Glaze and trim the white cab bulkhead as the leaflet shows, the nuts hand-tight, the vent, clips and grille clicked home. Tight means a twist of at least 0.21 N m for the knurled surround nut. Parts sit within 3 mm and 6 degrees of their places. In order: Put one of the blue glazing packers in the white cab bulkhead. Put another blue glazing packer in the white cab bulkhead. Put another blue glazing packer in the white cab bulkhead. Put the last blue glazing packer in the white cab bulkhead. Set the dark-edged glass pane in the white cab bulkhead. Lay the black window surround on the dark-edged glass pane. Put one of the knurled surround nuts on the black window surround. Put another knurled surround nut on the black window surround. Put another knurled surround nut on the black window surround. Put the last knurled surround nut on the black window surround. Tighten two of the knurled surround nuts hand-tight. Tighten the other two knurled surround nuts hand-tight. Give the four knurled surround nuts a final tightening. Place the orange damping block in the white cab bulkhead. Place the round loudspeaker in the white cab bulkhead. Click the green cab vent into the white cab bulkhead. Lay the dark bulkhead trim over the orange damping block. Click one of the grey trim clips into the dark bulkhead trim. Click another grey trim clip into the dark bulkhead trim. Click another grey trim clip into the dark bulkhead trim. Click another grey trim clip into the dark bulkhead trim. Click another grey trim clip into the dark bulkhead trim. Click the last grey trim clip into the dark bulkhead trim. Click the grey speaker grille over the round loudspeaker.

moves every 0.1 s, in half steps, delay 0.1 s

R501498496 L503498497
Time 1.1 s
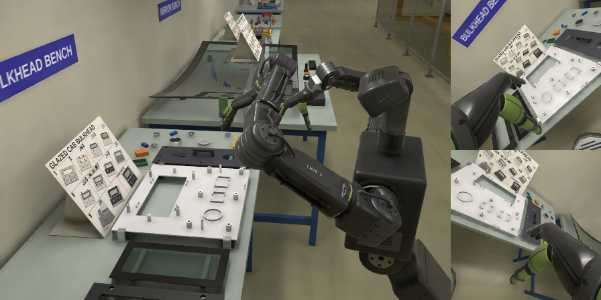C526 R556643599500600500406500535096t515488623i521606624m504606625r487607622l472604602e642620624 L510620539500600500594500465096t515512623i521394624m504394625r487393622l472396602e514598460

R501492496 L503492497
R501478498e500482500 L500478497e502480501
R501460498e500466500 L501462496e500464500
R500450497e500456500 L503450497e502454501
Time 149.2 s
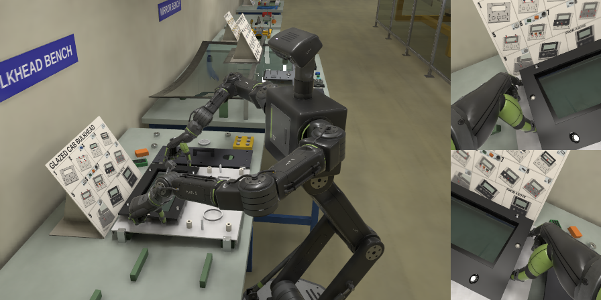C526 R445695624497594467401500510063t517494624i515602625m507543574r490541566l479539559e506635704 L430696532503594534600500490066t509507623i515395624m506457574r490460566l478461560e516636470

R509498484 L508498512
R507498485i507499501 L507498514
R506500487 L504500514
hold
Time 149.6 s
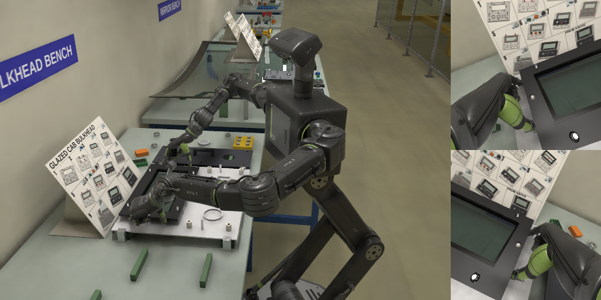C526 R445696623497594467401500510064t517495624i515604624m507543574r490541566l479539559e506635704 L431696532503594534600500491066t509507623i515395624m506457574r490460566l478461560e516637470

R502498486
Ri507497502 L501498514
Ri507496502 L501498514502500501500i503497499
hold
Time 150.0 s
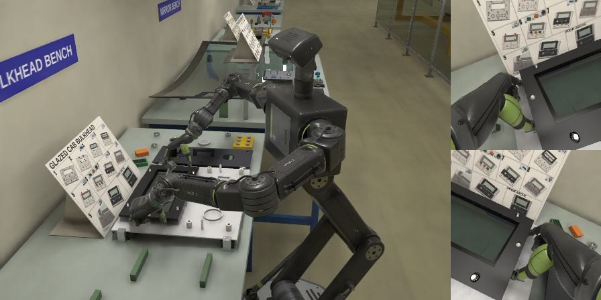C526 R445696623497594467401500510064t517494624i515604624m507543574r490541566l479539559e506636704 L431697532504594534600499490066t510507623i515395624m506457574r490460566l478461560e516637470

hold
R504494493t502499499i507497501 L503496508t512500500i503495498
R504494498 L503496503
R507494504 L501494496
R508490507t499498501i506500500 L499490492
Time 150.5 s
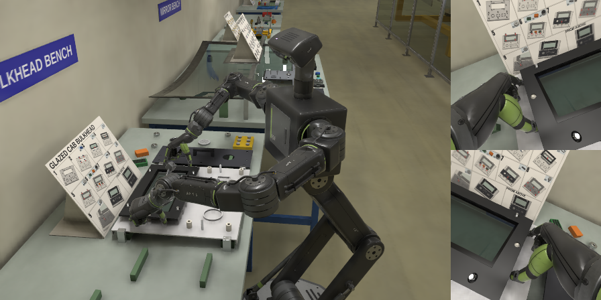C526 R445696624497594467400500510064t518493623i517601625m507543574r490541566l479539559e507635704 L431697531504594534599500490067t513507623i517395624m506457574r490460566l478461560e516637470

R508482507499496502500t497496501i504502500 L501480490i500497499
R505472504i504504499 L501470490t504500500i498500500
R506456502i502506498 L501454493t502500500i498501500
R506442508t499500500i501505498 L503440497t501500500i498502501
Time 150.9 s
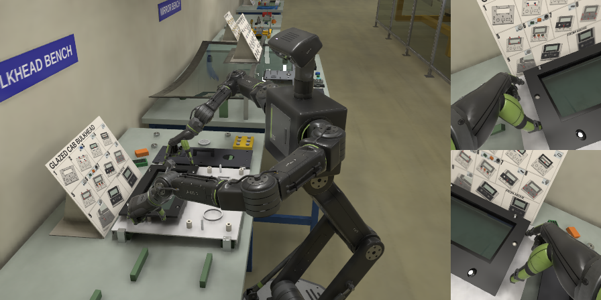C526 R446692626497594466400500508068t516489624i522601626m507543574r490541566l479539559e510633706 L430692529503594535600500490067t519507623i516394624m506457574r490460566l478461560e517636469

R515432529i495504498 L503420500t497502501
R525430548500496500500i493503499e532482512 L504404498t496503500e501452498
R530450557506484500500 L508396494e505448497
R534470568507472501500e589456516 L516398485t498501500e514452493
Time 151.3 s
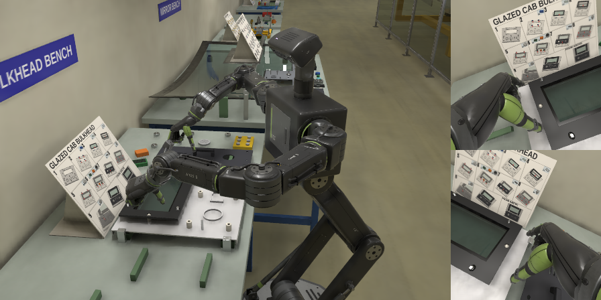C526 R449679633498595467400500505068t515489624i517603625m507543574r490541566l479539559e518628709 L430674529503594535600500491068t517510624i515397625m506457574r490460566l478461560e518628468

R540490576510470501500 L536420465496498499500t499501500
R545498589511468502500 L555440442492496501500
R547496593510470503500 L570474428492494501500
R548498597509472502500e590474490 L575490425492494501500
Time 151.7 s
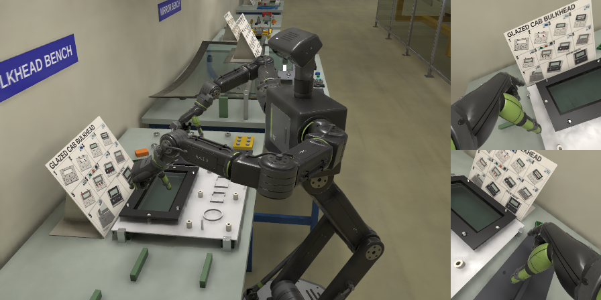C526 R458677651504597474401499483069t515489624i515604624m507543574r490541566l479539559e539618711 L439659520502595531600500493069t515511623i515397625m506457574r490460566l478461560e525620463

R549500600509472502500e583498489 L575496425490494499500
R547500601510472503500e573514489 L572494425490494499500
R548500597510472503500e564524489 L574496426490496499500
R548500591507472504500 L575498425490496499500
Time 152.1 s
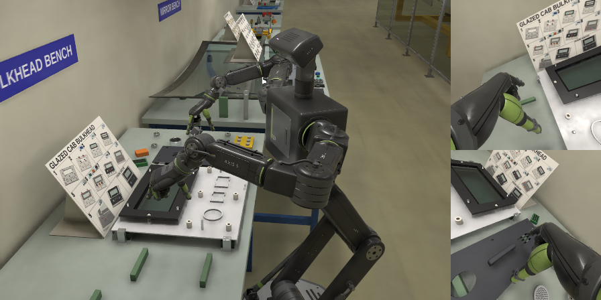C526 R468677674506598482407499464069t515489624i515604624m507543574r490541566l479539559e558616709 L455658503500597524600501498069t515511623i515397625m506457574r490460566l478461560e543620453

R548500591507470504500 L575500425490494499500
R547498593510470503500 L575502425490494499500
R544500593510472503500 L572500425490496499500
R544500596509472505500 L572498425491494498500
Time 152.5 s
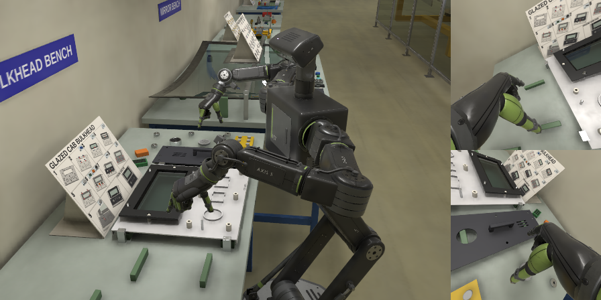C526 R478677694505599489416498445069t515489624i515604624m507543574r490541566l479539559e567622706 L472658487499599516600501502069t515511623i515397625m506457574r490460566l478461560e563623448

R546504597509472505500 L572500425491494498500
R547506596509472505500 L571502427490496499500
R544504596508472507500 L572502425490494499500
R542502592508474507500 L574502424491494498500
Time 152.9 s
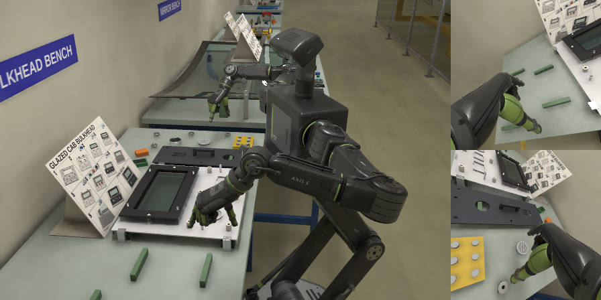C526 R489678716502600495430498429069t515489624i515604624m507543574r490541566l479539559e569627706 L488658470498600509600501506069t515511623i515397625m506457574r490460566l478461560e582627449

R532510570507480504500 L572502425491494498500
R522520545504486501500 L570502428491494498500e567522523
R509514521503492500500 L555512442491496498500e550520522
L535522459494498498500e532514515
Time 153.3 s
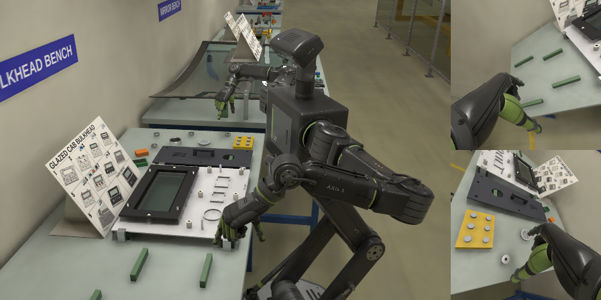C526 R495681729499600498440497420069t515489624i515604624m507543574r490541566l479539559e566630707 L504659454499600503599501511069t515511623i515397625m506457574r490460566l478461560e599631453

L514516478
L504508493
hold
hold
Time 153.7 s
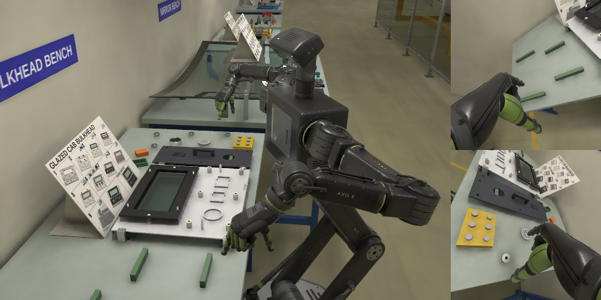C526 R495681730499600498440498420069t515489624i515604624m507543574r490541566l479539559e565630708 L507662450499600501599501511069t515511623i515397625m506457574r490460566l478461560e604633455

hold
hold
R496500499 L494500498
R493500499 L491502498
hold
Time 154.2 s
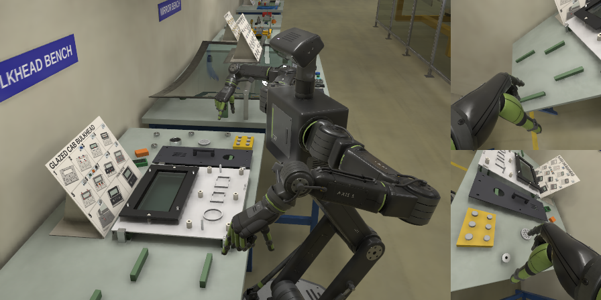C526 R495681730499600499440498420069t515489624i515604624m507543574r490541566l479539559e565630708 L507662450499600501599501511069t515511623i515397625m506457574r490460566l478461560e604633455

hold
hold
hold
Ri501501500m499500502
Rt500499500i503501500m499502516
